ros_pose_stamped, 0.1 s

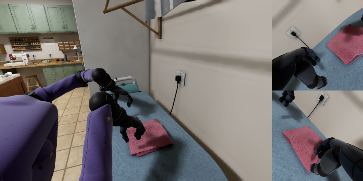R 591 -99 949, -1 0 -100, 99 17 -1, 26, tips 16 19 105, 26 61 106, 7 61 106. L 602 136 971, 2 -3 -100, -100 1 -2, 46, tips 17 -9 105, 26 -71 106, 7 -71 106. Camera 508 -491 1295, 25 90 -36, 96 -28 -4
right_pose: {position: {x: 0.5913, y: -0.0986, z: 0.9494}, orientation: {x: -0.644, y: -0.765, z: 0.004, w: 0.001}}
right_gripper: {position: 0.0264}
right_thumb: {thumb_x: 0.0164, thumb_y: 0.0193, thumb_z: 0.1054}
right_index: {index_x: 0.0263, index_y: 0.0613, index_z: 0.1064}
right_middle: {middle_x: 0.0072, middle_y: 0.0613, middle_z: 0.1064}
left_pose: {position: {x: 0.6016, y: 0.1355, z: 0.9705}, orientation: {x: 0.704, y: -0.710, z: 0.017, w: 0.002}}
left_gripper: {position: 0.0456}
left_thumb: {thumb_x: 0.0171, thumb_y: -0.0095, thumb_z: 0.1054}
left_index: {index_x: 0.0263, index_y: -0.0707, index_z: 0.1064}
left_middle: {middle_x: 0.0072, middle_y: -0.0707, middle_z: 0.1064}

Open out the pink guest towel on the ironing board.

right_pose: {position: {x: 0.5909, y: -0.0985, z: 0.9499}, orientation: {x: -0.644, y: -0.765, z: 0.004, w: 0.001}}
right_thumb: {thumb_x: 0.0163, thumb_y: 0.0191, thumb_z: 0.1059}
right_index: {index_x: 0.0263, index_y: 0.0608, index_z: 0.1069}
right_middle: {middle_x: 0.0072, middle_y: 0.0608, middle_z: 0.1069}
left_pose: {position: {x: 0.6016, y: 0.0905, z: 0.9604}, orientation: {x: 0.656, y: -0.754, z: 0.006, w: 0.007}}
left_gripper: {position: 0.0457}
left_thumb: {thumb_x: 0.0174, thumb_y: -0.0094, thumb_z: 0.1060}
left_index: {index_x: 0.0263, index_y: -0.0705, index_z: 0.1061}
left_middle: {middle_x: 0.0072, middle_y: -0.0708, middle_z: 0.1067}
